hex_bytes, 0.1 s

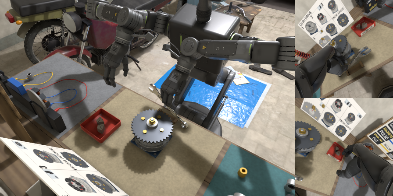R -112 532 646, 0 100 0, -59 0 -80, 59, tips 15 10 124, 24 83 125, 6 84 125, -10 40 66, -21 39 59. L 81 609 601, -2 100 1, 63 1 77, 3, tips 15 -36 124, 21 -54 126, 4 -55 125, -13 -60 121, -27 -51 109. Base. Camera 713, 0 70 71, 100 0 0

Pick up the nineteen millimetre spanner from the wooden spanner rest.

80080080080080080063F8008008008008008008008008008008008008008008008058038A980D805822F858008008008007DC7F67FF7E67FA80081D80D7FF7BF800800800800
